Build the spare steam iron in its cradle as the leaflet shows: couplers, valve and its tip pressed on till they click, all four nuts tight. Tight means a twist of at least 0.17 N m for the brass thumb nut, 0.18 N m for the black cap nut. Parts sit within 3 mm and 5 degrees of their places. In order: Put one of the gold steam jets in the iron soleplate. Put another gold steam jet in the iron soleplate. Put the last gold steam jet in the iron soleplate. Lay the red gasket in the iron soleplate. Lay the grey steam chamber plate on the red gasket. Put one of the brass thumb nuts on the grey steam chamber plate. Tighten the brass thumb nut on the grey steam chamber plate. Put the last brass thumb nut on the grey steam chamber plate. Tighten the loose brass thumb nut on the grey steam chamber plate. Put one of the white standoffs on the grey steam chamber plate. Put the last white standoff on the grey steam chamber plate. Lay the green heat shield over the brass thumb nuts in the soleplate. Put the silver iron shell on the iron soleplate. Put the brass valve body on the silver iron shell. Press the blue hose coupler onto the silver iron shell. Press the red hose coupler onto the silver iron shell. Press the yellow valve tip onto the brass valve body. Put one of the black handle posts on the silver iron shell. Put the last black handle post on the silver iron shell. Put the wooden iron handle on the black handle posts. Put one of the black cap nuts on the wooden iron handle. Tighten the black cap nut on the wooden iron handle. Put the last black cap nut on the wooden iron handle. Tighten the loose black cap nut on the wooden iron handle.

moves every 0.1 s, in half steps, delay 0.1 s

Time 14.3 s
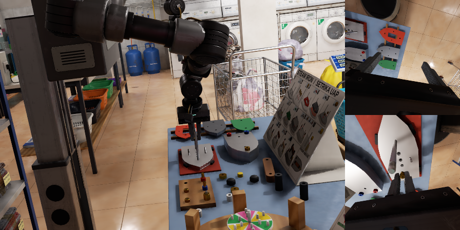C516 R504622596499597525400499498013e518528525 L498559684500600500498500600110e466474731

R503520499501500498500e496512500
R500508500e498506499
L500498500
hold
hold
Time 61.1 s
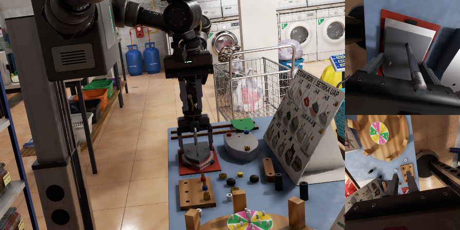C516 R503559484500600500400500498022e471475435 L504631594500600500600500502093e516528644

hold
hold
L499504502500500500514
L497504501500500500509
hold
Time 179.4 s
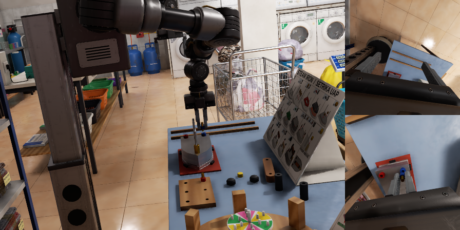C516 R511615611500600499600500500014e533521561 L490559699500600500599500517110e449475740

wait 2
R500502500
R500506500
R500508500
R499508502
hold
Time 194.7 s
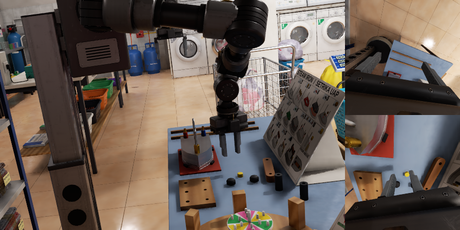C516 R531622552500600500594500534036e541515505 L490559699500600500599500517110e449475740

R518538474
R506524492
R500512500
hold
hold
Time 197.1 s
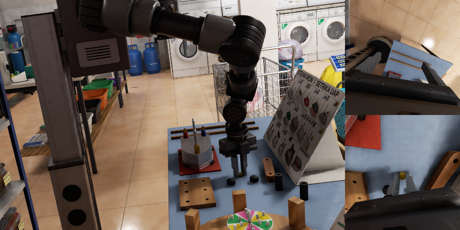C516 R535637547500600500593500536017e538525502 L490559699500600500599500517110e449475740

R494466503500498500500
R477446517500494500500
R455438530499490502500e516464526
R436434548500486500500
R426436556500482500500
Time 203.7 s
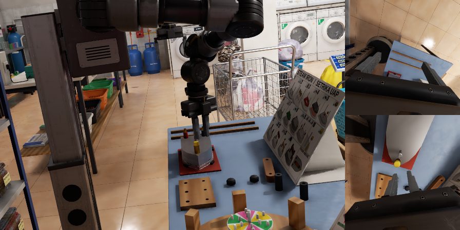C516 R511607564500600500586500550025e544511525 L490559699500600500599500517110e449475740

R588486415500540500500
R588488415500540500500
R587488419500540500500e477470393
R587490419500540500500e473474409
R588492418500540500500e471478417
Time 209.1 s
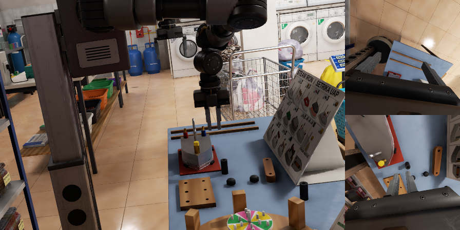C516 R520601561500600500600500493019e544505513 L490559699500600500599500517110e449475740

R497496505
R498490504
R503494495500498500521
R509514487
R513540484500496500500e497526485
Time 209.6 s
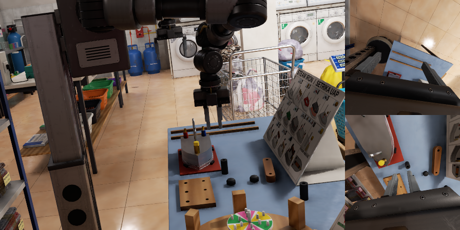C516 R519600561500600500600500493033e544504512 L490559699500600500599500517110e449475740

R516564483500492500500e492542485
R516576486500492500500
R515572485501492498500
R511560488
R506542489
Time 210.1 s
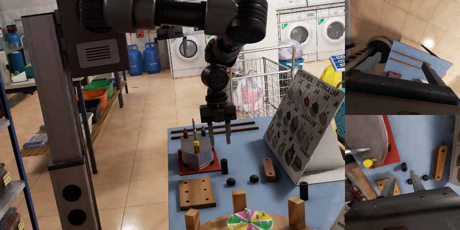C516 R523614557500600500600500499040e542514508 L490559699500600500599500517110e449475740

R501524494
R498510499500500500500
R499502502
hold
hold
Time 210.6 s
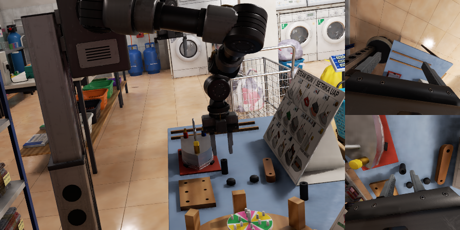C516 R524620556500600500600500500040e541519507 L490559699500600500599500517110e449475740

R501512498
R500526496
R499540497
R499544502
R501540503
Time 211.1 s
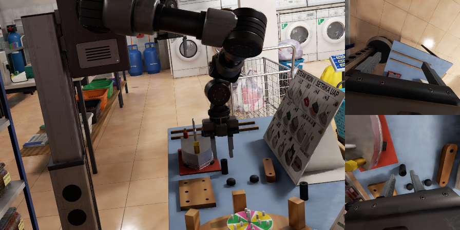C516 R524625555500600500600500500040e540522507 L490559699500600500599500517110e449475740

R500528500
R500514500
hold
hold
R500498500500498500476
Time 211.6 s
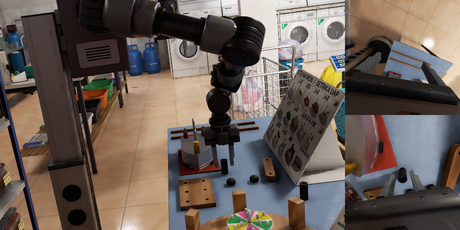C516 R524631556500600500600500500040e539526507 L490559699500600500599500517110e449475740

hold
R501500498500500500500
hold
hold
hold
R498500499500500500495
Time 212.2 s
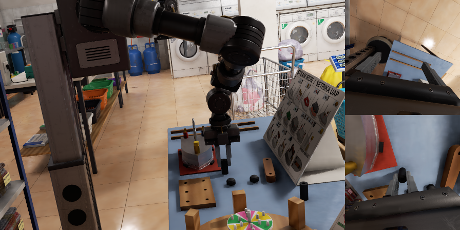C516 R524631556500600500600500500020e539526507 L490559699500600500599500517110e449475740

hold
hold
R500500500
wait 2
R500484500
R501462498
R499428497
R496404500e519426499
R486392513
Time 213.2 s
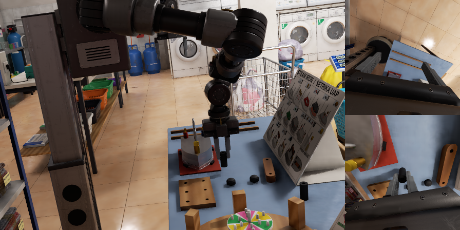C516 R524621555500600500600500500020e540521506 L490559699500600500599500517110e449475740

R475392530
R459406548
R444420563
R434442569
R431454572e499458623
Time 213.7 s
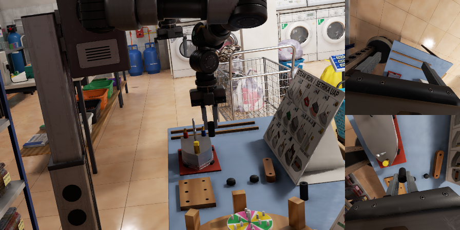C516 R515598565501600500600499500020e545504517 L490559699500600500599500517110e449475740

R439470561e492454615
R452482549e489464594
R471500530e491494552
R485512515e497510523
hold
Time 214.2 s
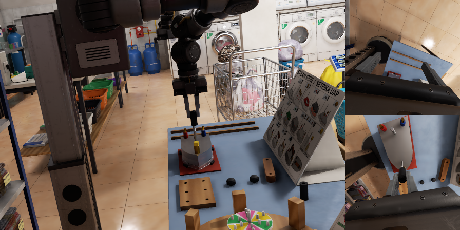C516 R503593578500600500600500500020e543497541 L490559699500600500599500517110e449475740

R500506500
hold
R500500500
hold
R500500500500500500490
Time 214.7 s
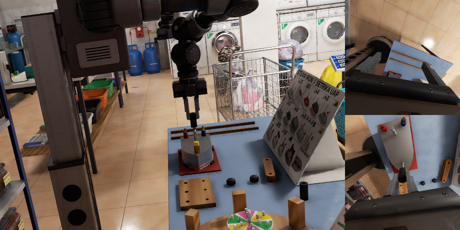C516 R503595578500600500600500500020e543498542 L490559699500600500599500517110e449475740

R502504501
R501508503
R499510502
R499508502
R500508500
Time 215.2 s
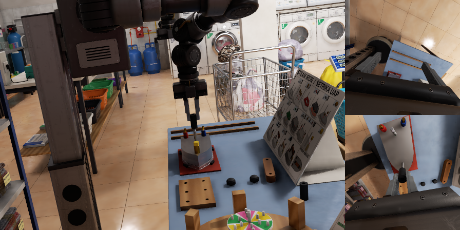C516 R503596578500600500600500500020e543499542 L490559699500600500599500517110e449475740

R501508498
hold
hold
hold
R499510502
R498524499
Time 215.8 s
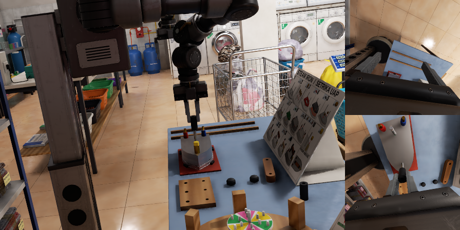C516 R503597578500600500600500500020e543501542 L490559699500600500599500517110e449475740

R498546499
R501558498
R501560498
R503550499
R500540500
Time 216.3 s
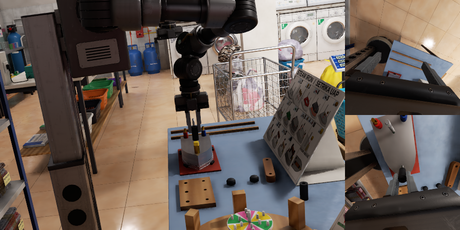C516 R503608578500600500600500500020e542511541 L490559699500600500599500517110e449475740

R500532500
R499524502
R497518501
R497510501
hold
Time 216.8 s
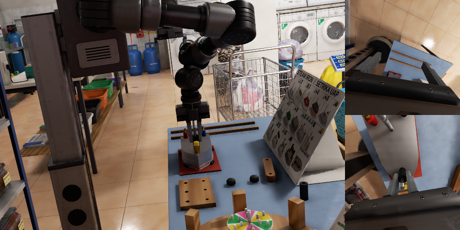C516 R503616578500600500600500500020e541517540 L490559699500600500599500517110e449475740

hold
R500500500
hold
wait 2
R500500500500500500515
R500500500500500500509
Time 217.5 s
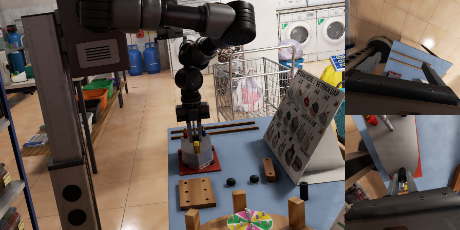C516 R503616578500600500600500500020e541517540 L490559699500600500599500517110e449475740

hold
hold
R500496500
R498484499
R500464496
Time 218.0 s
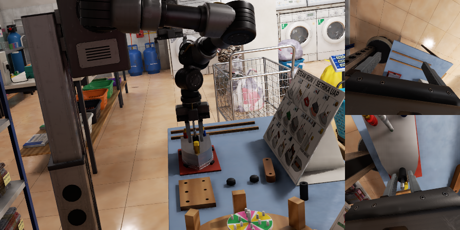C516 R503615579500600500600500500029e541517540 L490559699500600500599500517110e449475740

R505438491
R515426481
R528438467500502500500
R544464451500506500511
R560492432500508500500
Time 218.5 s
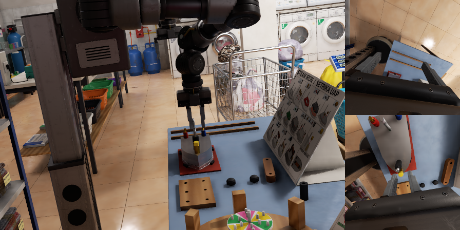C516 R507601574501600500600499499029e544506536 L490559699500600500599500517110e449475740

R572512418500508500500
R577520414499508502500e497496376
R573520416499508502500e490496386
R576518420500508500500e483496394
R577520418500508500500e480496397
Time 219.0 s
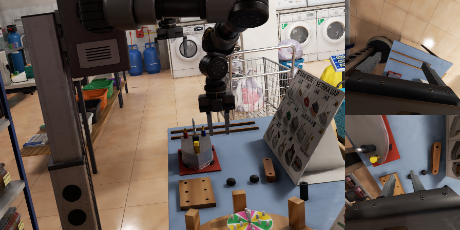C516 R524604554500600500600500492040e544503509 L490559699500600500599500517110e449475740

R578520416501508498500
R576520416501508498500
R573520416500508500500
R570522417500508500500
R572520418500508500500
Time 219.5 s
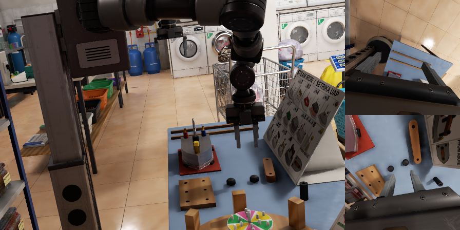C516 R543609534499600500599501485040e538503487 L490559699500600500599500517110e449475740

R577520418498508499500
R579520417498508499500e477520461
R576522416501508498500e481520467
R575522413501508498500
R568518423501508498500
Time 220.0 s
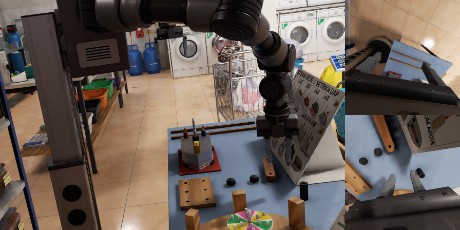C516 R561615513499600500598501479040e532506476 L490559699500600500599500517110e449475740

R558516438498506499500
R541518456498504499500
R525522479
R511520492500502500500
hold
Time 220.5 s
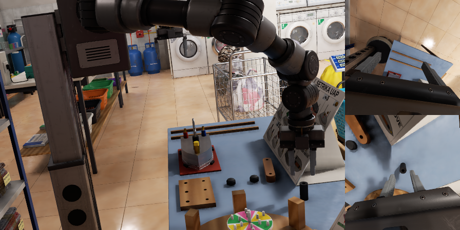C516 R572620501500600500597500475040e532509476 L490559699500600500599500517110e449475740

hold
hold
hold
R500512500
R500526500
R497540501
